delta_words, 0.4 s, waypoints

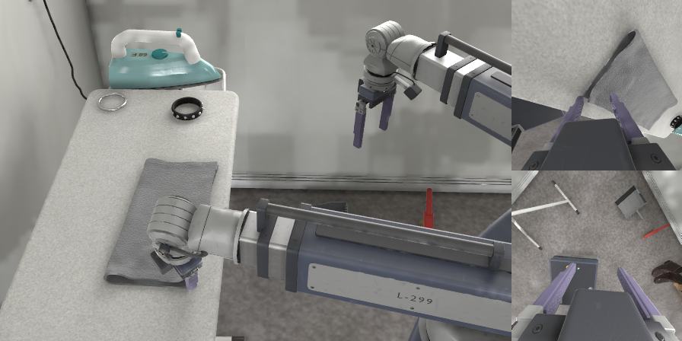R 250 865 1056, 0 100 0, 73 0 68, 80. L -139 847 660, -7 93 37, -60 -34 72, 50. Camera 1760, -1 68 73, 100 1 0

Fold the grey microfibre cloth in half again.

R right 0 L right 1 up 29 near 10 tipaway 15 cw 4 tipright 1
